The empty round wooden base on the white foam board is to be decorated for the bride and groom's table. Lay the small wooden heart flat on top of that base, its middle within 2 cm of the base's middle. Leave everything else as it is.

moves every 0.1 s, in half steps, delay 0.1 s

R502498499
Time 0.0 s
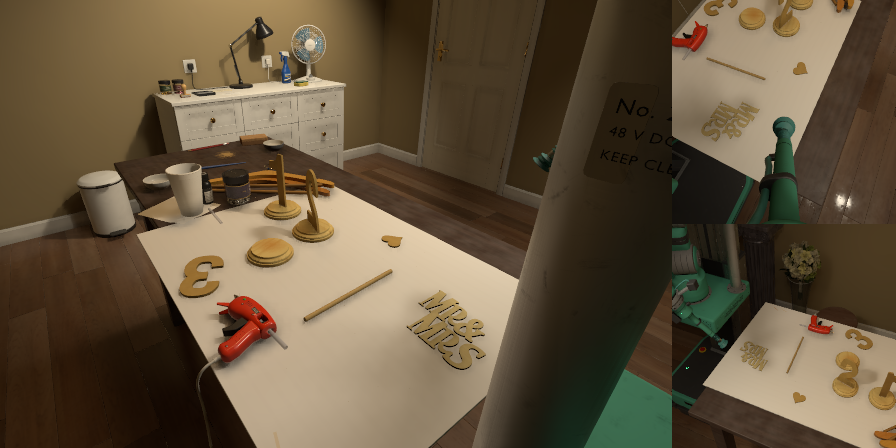C529 R581552390451583528535490593040e584445290

R497500503502500496500
R489504509503502492500
R478508517508504485500
R468514527510506478500
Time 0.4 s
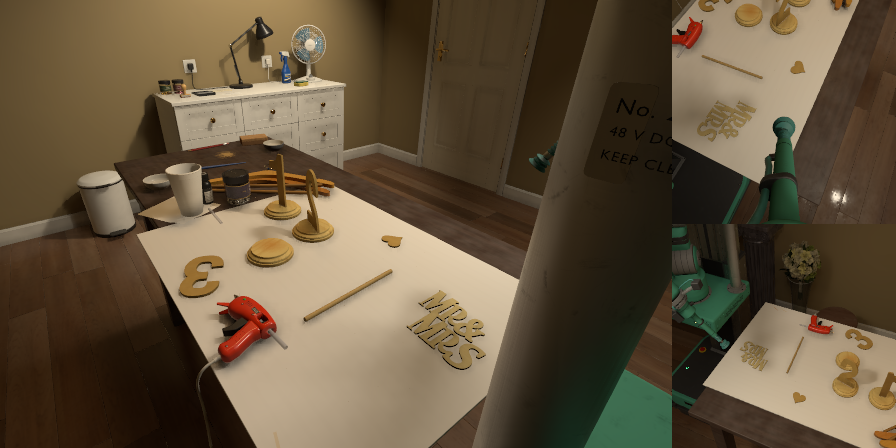C529 R579553392455584529535486593040e583445290

R459520535513508473500
R453528543518510471500
R450530546519510473500
R450532549519508476500
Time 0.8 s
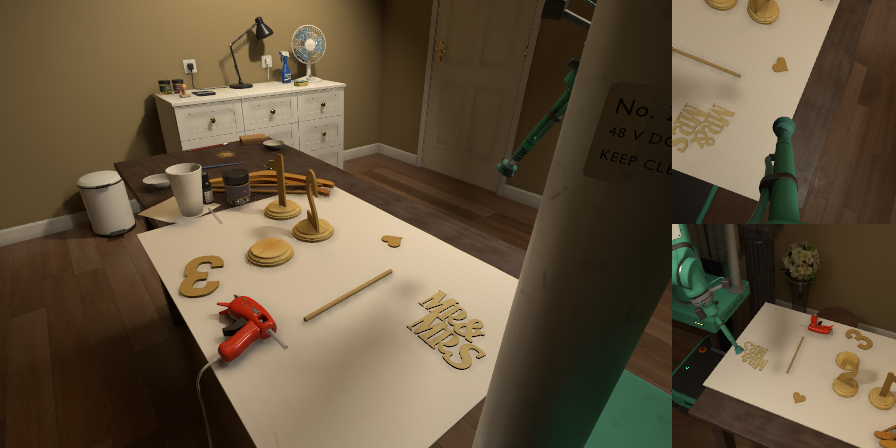C529 R570558400475588541536470588040e578444286

R450534546517506480500
R453534541514506485500
R457534539513504491500
R456534541510502494500
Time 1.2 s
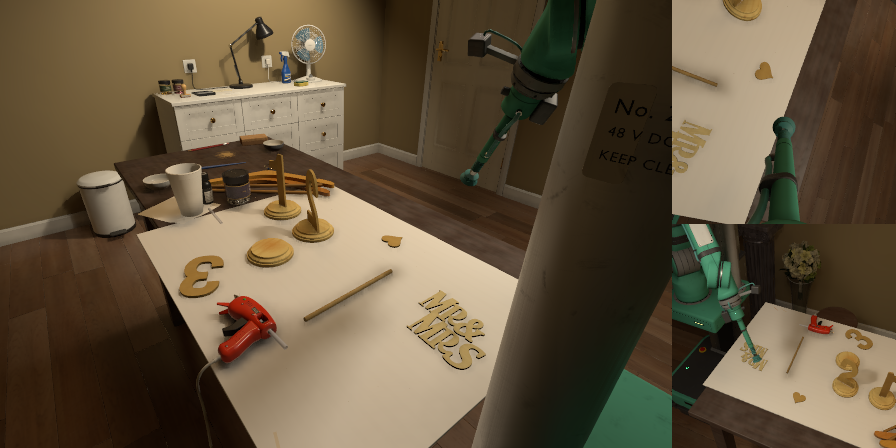C529 R559566410489586550535456583040e573445291

R451542545498502494500
R447552551485500497500
R453554549477500498500
R460550540475500498500
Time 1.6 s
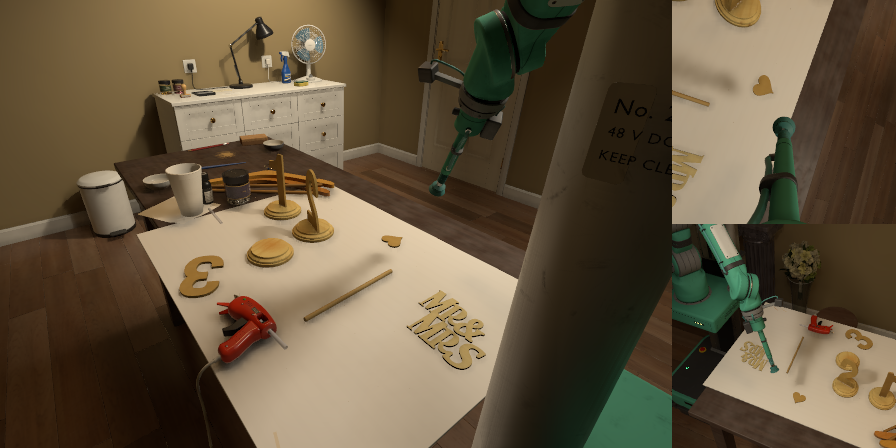C529 R548576421493589545533459585040e568451306

R466546534473500499500
R468546530472500498500
R471546528473500497500
R474548525473500497500
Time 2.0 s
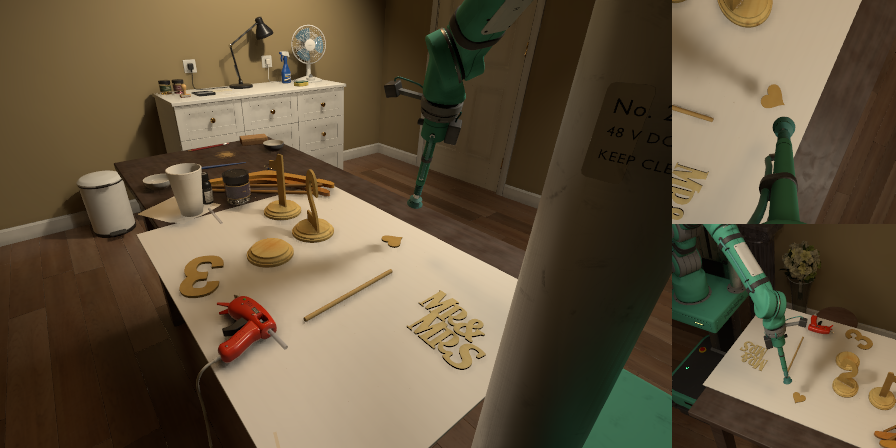C529 R540587428495597525533477592040e562462326

R476552524475500495500
R477556520478498496500
R483560514479498497500
R489556509485500497500
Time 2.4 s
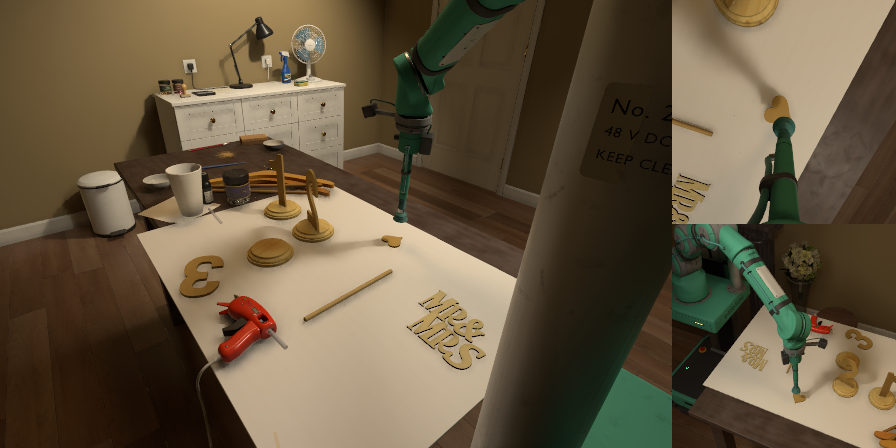C529 R535599433499600506532494595040e557478343

R493542504493500498500
R497522500
R500508500500500500500
R502500499
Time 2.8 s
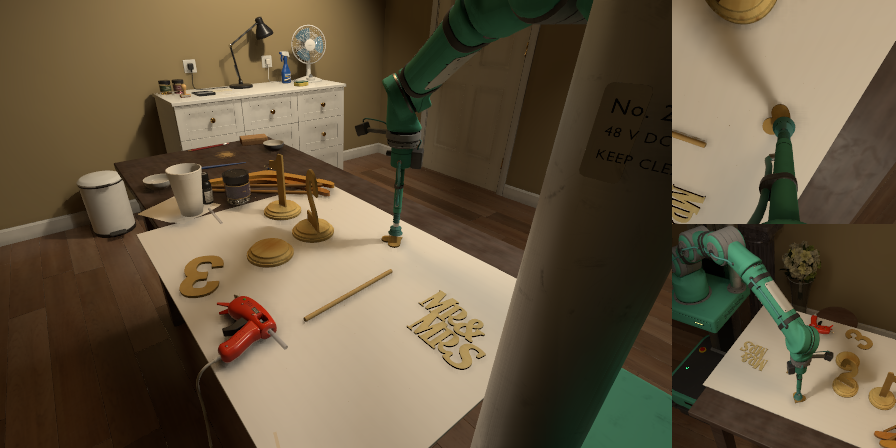C529 R534608434500600500532500595040e554489350

hold
hold
hold
Re502510493
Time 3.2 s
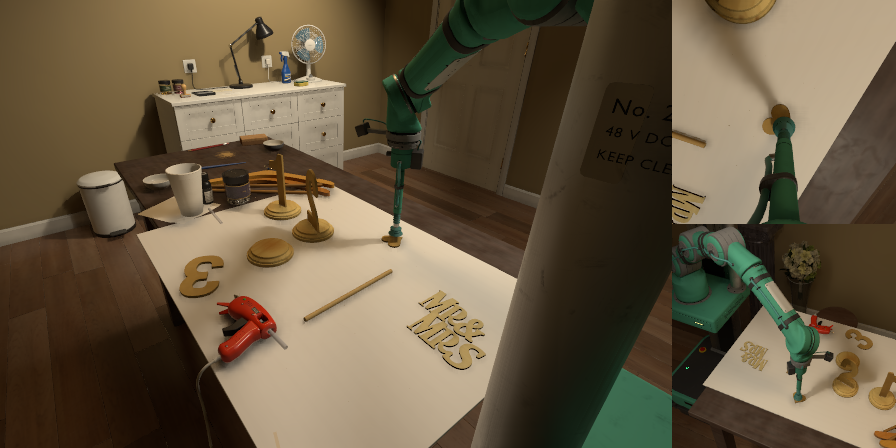C529 R534608434500600500532500595040e554489350

R502496499
hold
R500496497
hold
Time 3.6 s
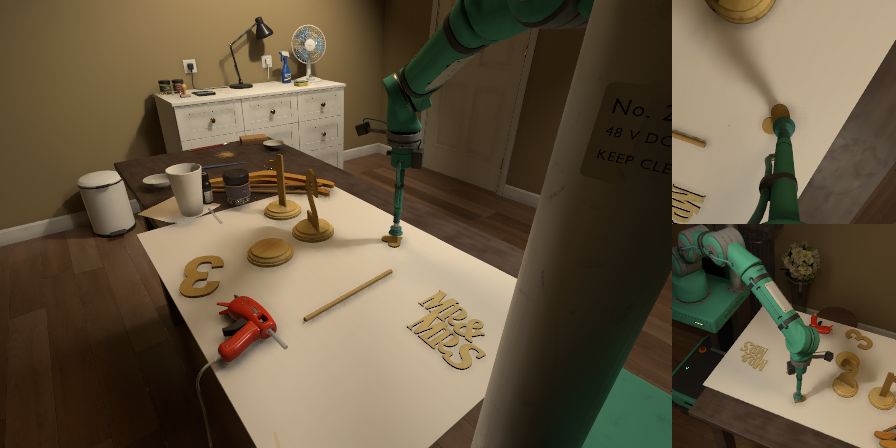C529 R534607434500600500532500595040e554489350

hold
R502498499500500500460
R500502497
R499504496
R498506494
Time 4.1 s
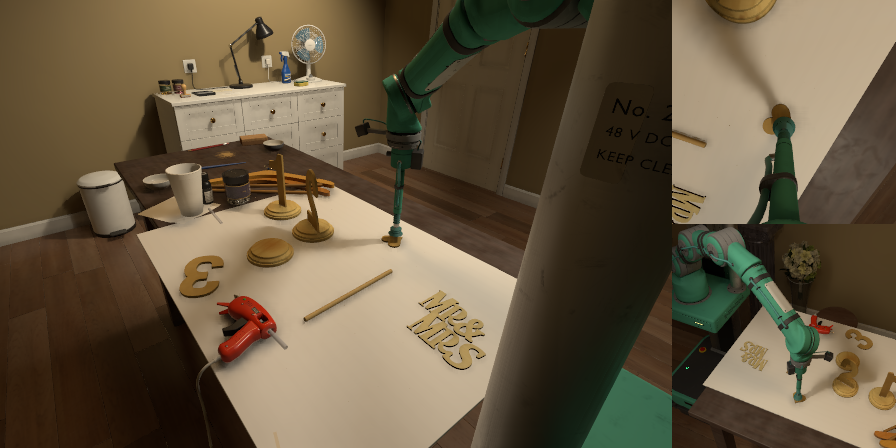C529 R534608434500600500532500595000e554489350

R497506497
R497506497
R499506496
R499504496
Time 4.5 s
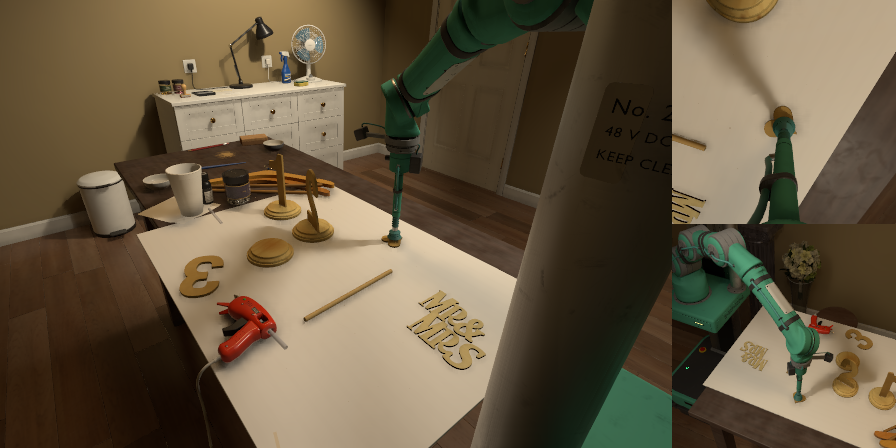C529 R533610434500600500532500595000e554490350

R500504497
R502504499
R502506499
R500504500
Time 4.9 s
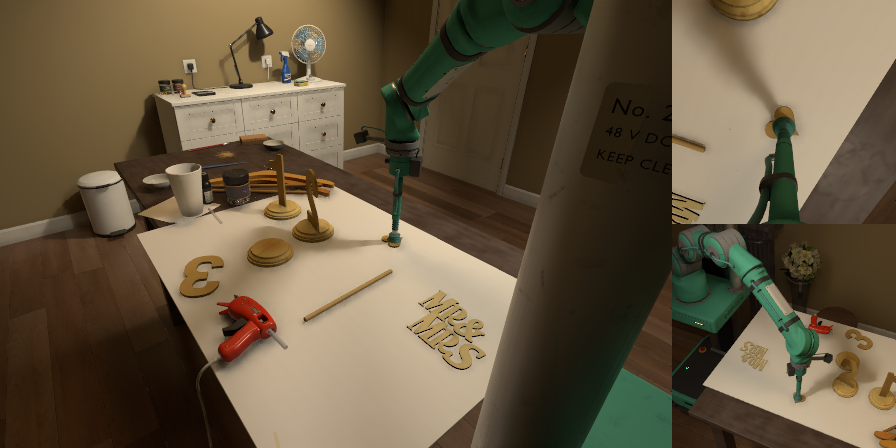C529 R533611433500600500532500595000e554491350

R502496499
hold
hold
R500498500
hold
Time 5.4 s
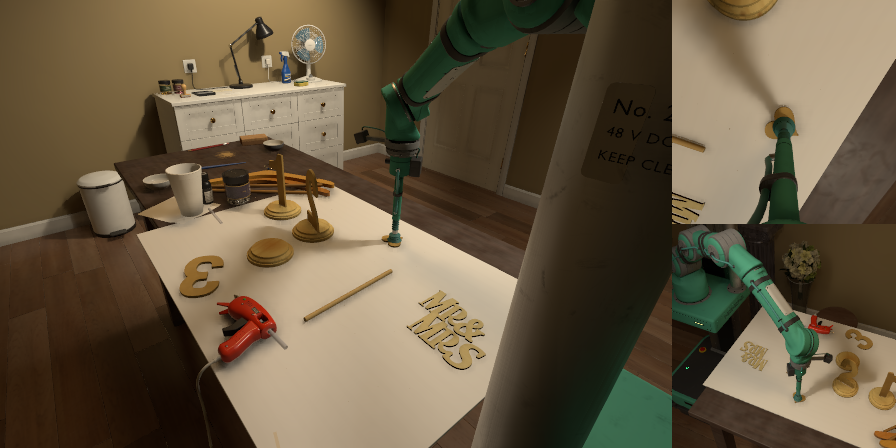C529 R533611433500600500532500595000e554491350

hold
R499486498
R496474495503500500500
R493464492511498504500
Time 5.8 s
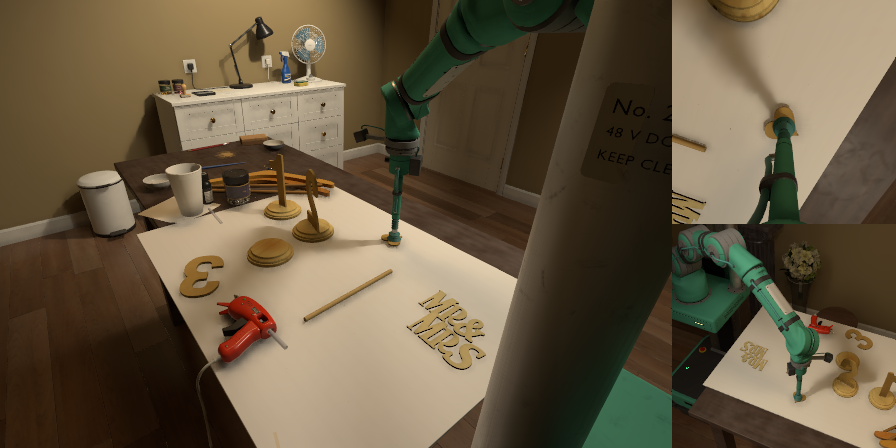C529 R533610433500600501532500595000e554490350

R490462488518494506500
R481458482526492506500
R470458478529490506500
R464462473531490508500
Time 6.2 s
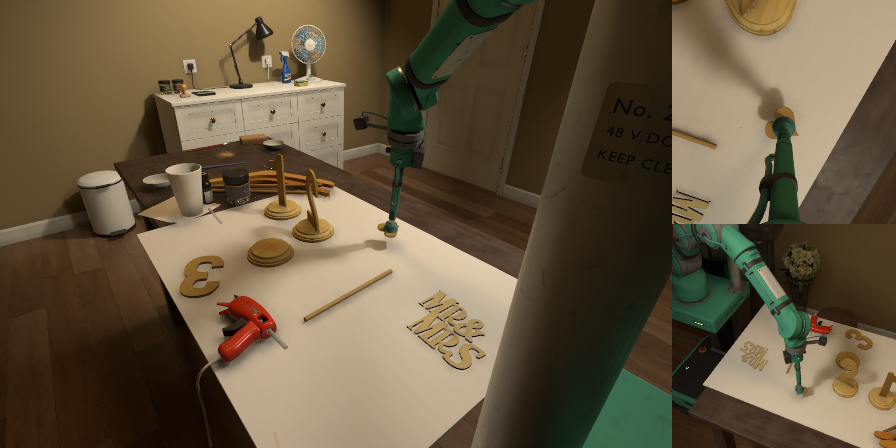C529 R529602430495599516528486595000e555478341

R458468473532490509500
R450472469532488509500
R441474469530486511500
R430480471528486510500
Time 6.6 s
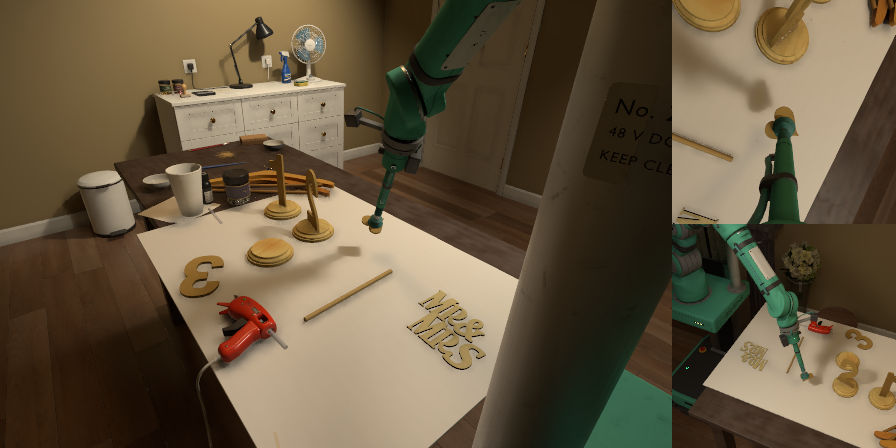C529 R519595424487591538521465591000e554466325

R420482472525484510500
R411486474517482507500
R405488479508482503500
R399494487496482498500
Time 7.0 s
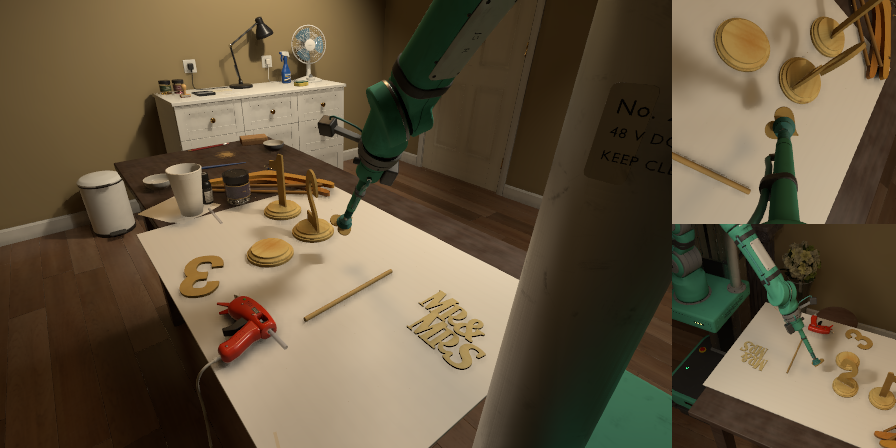C529 R501592418477584550513452587000e551463317

R401502493485482492500
R412508499478484487500
R423510503476486484500
R439510506476488484500
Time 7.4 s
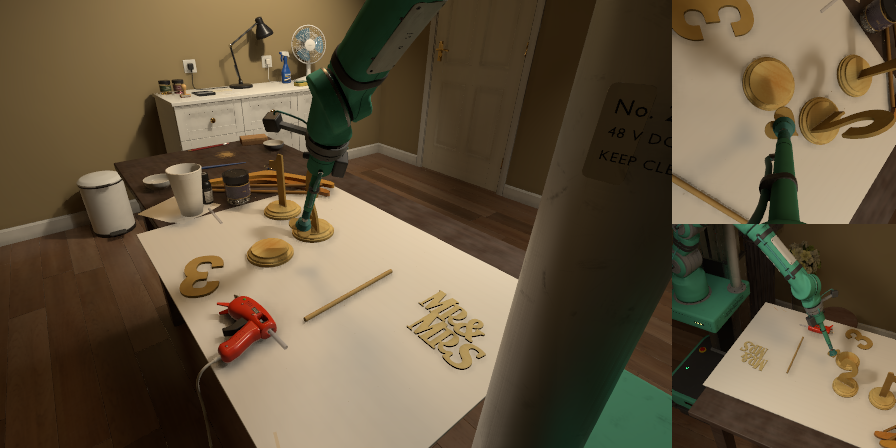C529 R481593417478590537498462593000e541468321

R451512508477490486500
R460512508478492487500
R465514509480492486500
R470514508483492486500
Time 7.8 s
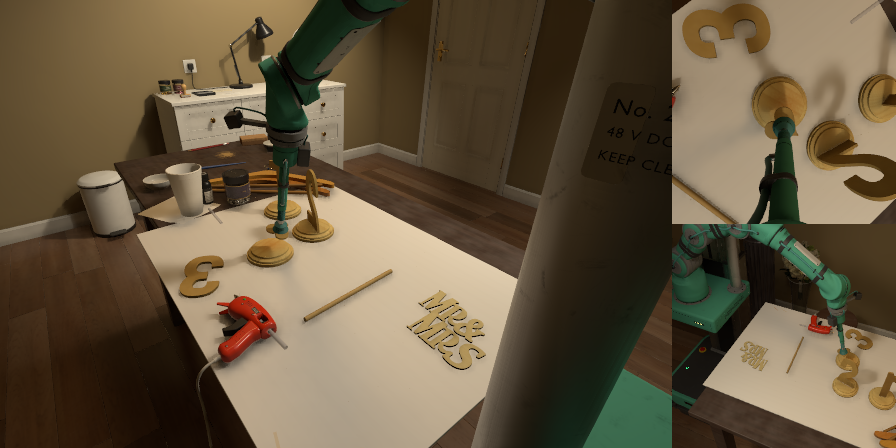C529 R470596419487597519488480597000e531480331

R477516507484494487500
R481518506484494487500
R487518503485496489500
R493516501488496492500
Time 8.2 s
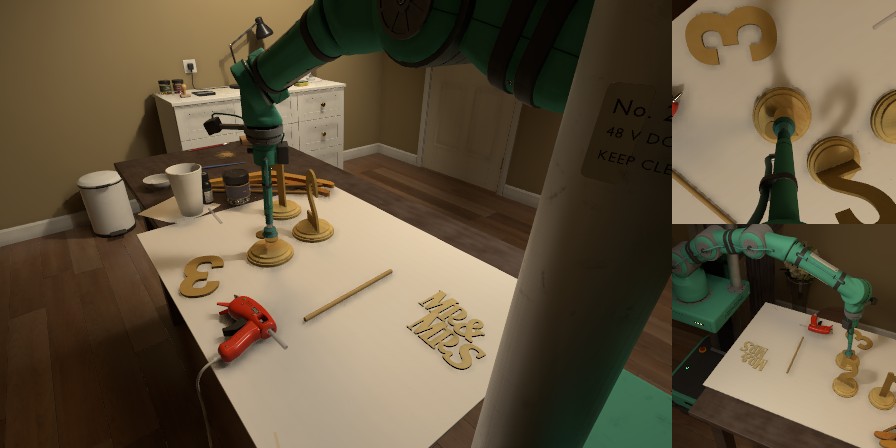C529 R464600421497600505482494598000e522497340

R499510498493498495500
hold
hold
hold
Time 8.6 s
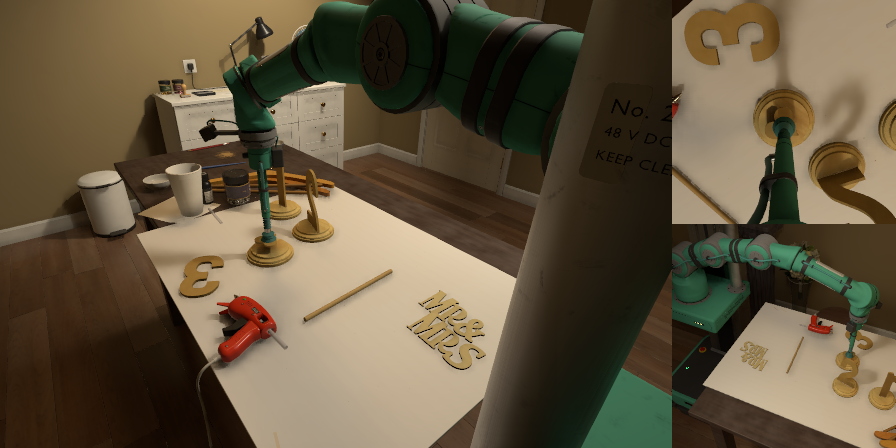C529 R464602421500600501481499598000e519507344

hold
R502500499
R502504499
R503506497
R503508497
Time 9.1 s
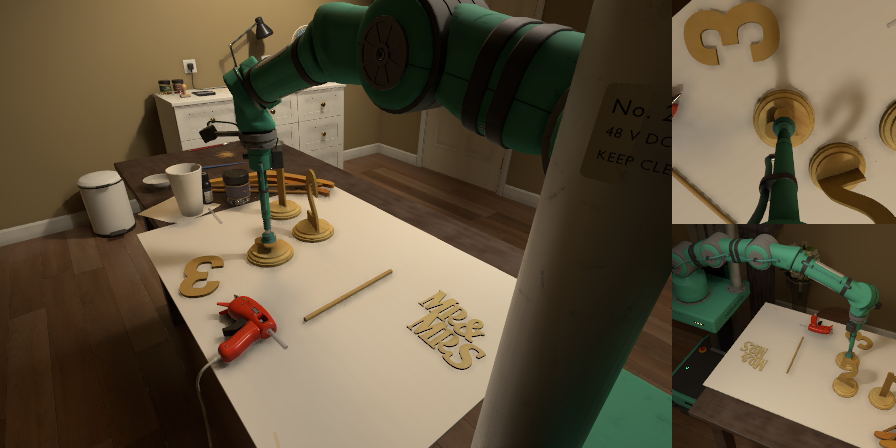C529 R464603421500600501481499598000e519507344

R502506499
R502508499
R503508500
R502506499
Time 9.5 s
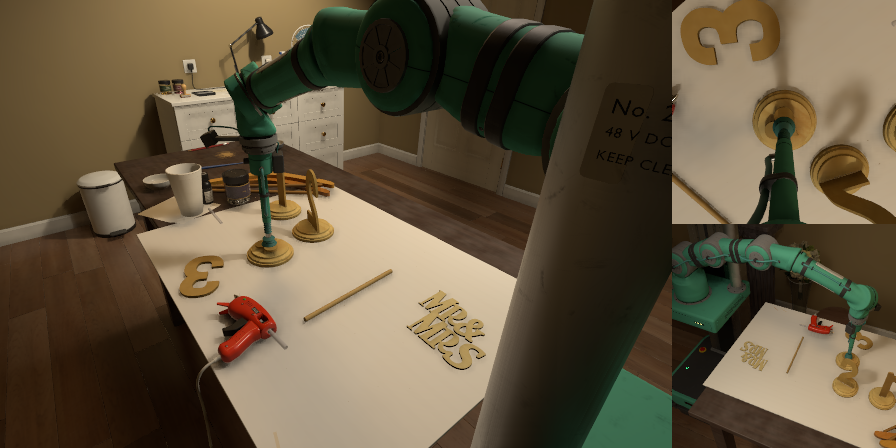C529 R464606420500600501481499598000e519508344

R502504499
R502504499
R504506499
R502498499
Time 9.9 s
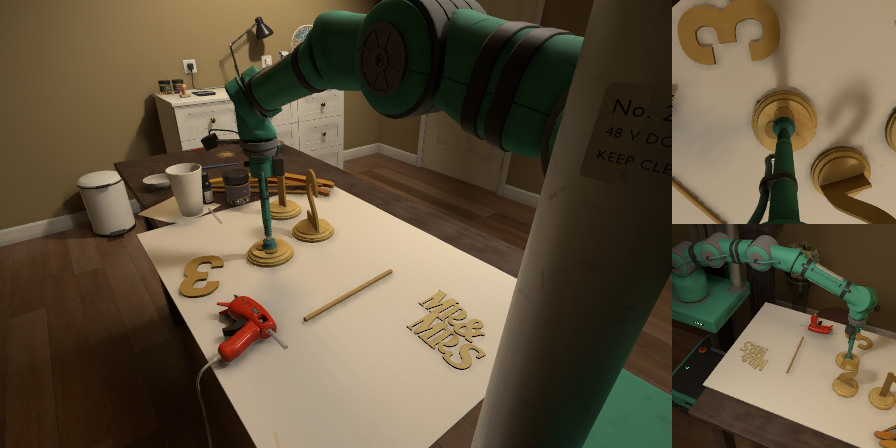C529 R464607420499600501481499598000e519508344

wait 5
R503498500500500500530
hold
hold
hold
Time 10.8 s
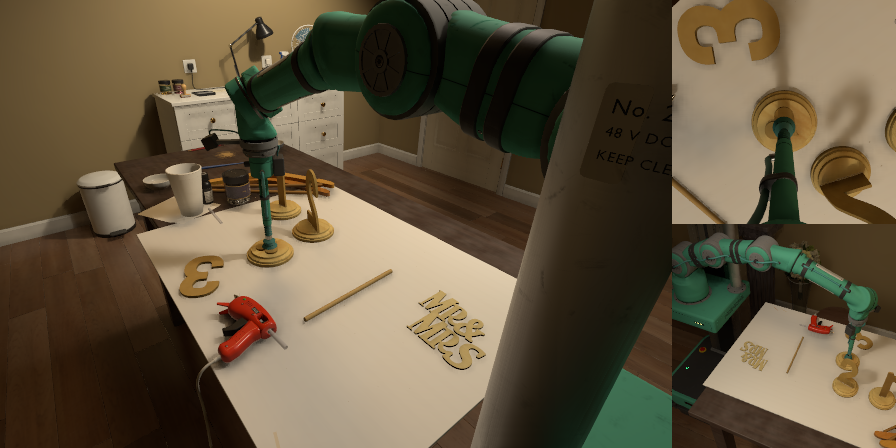C529 R464607421500600500481499598000e519509344

hold
hold
R503496497
R503486497
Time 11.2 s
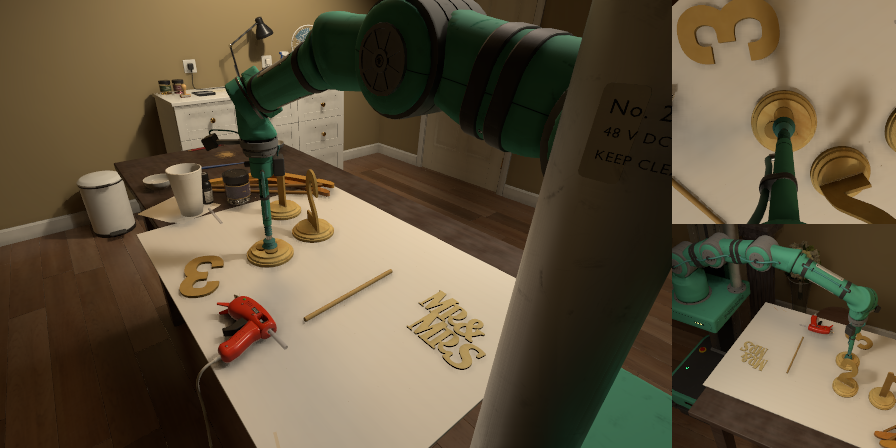C529 R464607421500600501481499598040e519508344

R502474499503500503500
R503464497508500506500
R503462495513500509500
R505458493519500513500
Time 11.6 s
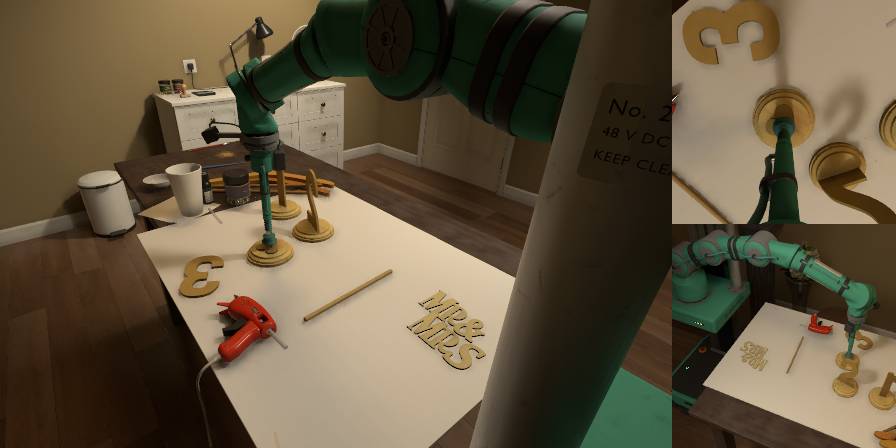C529 R464603420498600503481496598040e520502342

R508458491520500514500
R508456488520500514500
R509456487520500514500
R513456484522500516500
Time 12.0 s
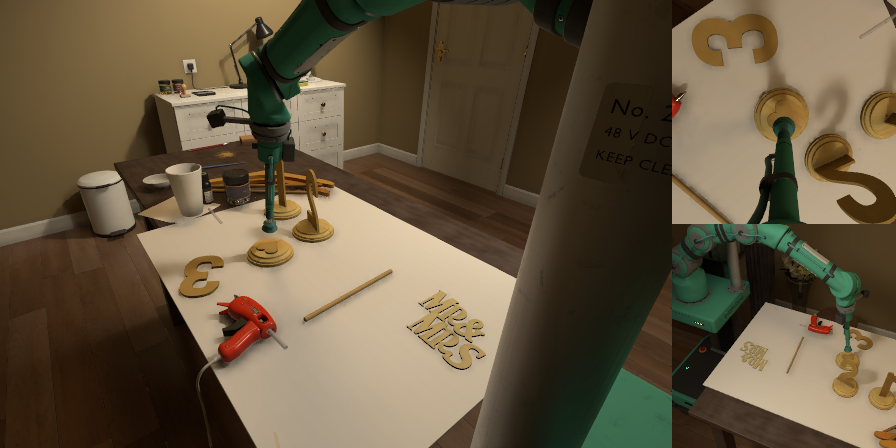C529 R465594419488598518482480596040e527483333

R516456481522500516500
R517456480522500516500
R516460478522500516500
R514470480516500513500
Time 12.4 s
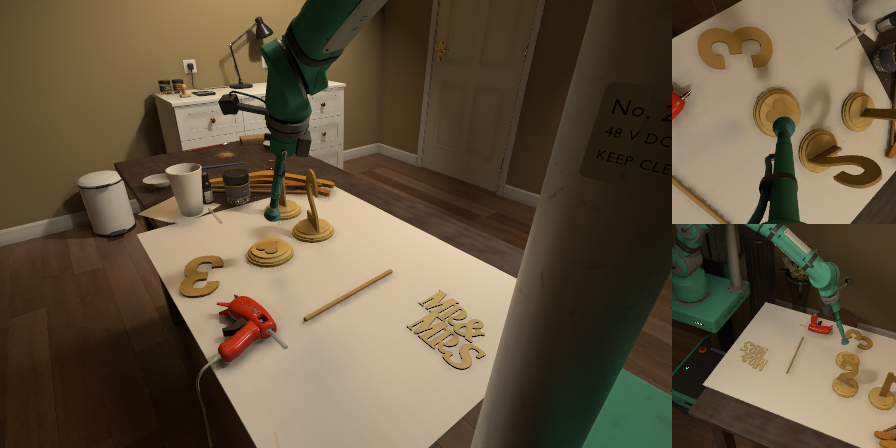C529 R468585415476591534485462591040e536469321

R513482484512500508500
R509490492
hold
R502498499500500500500
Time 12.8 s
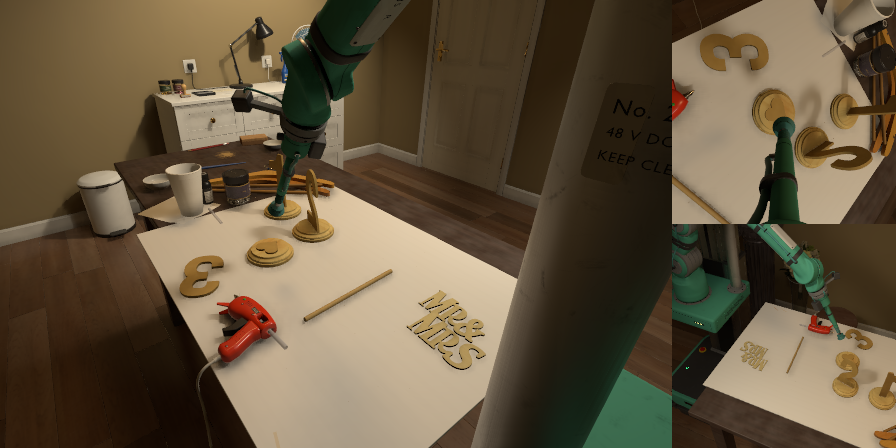C529 R470581412470585542488453587040e541463314

hold
hold
hold
hold
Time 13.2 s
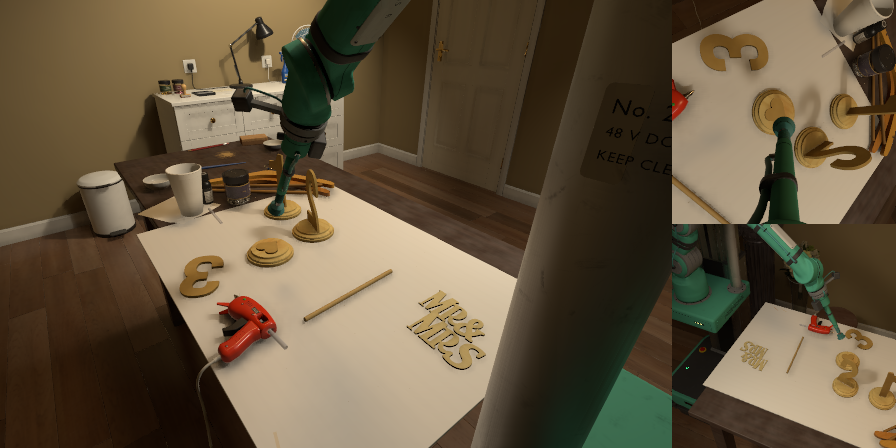C529 R470581412470585542488453587040e541463313

hold
hold
hold
hold
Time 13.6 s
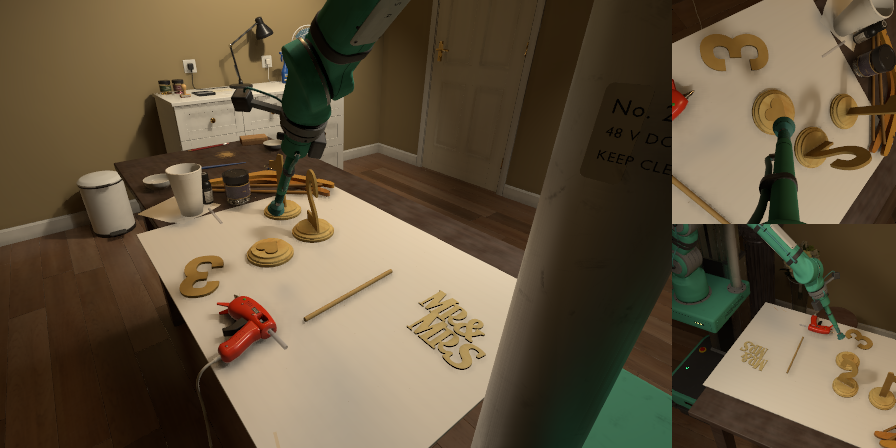C529 R470581412470586542488453587040e541463314

hold
hold
hold
hold
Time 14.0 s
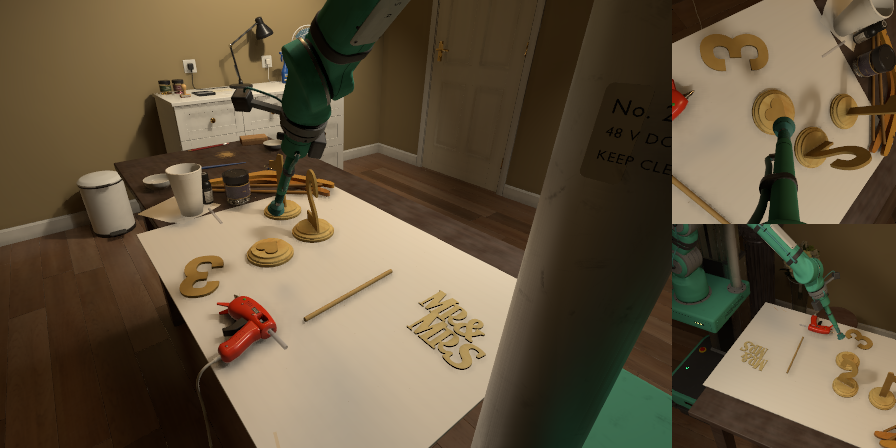C529 R470581412470586542488453587040e541463314

done
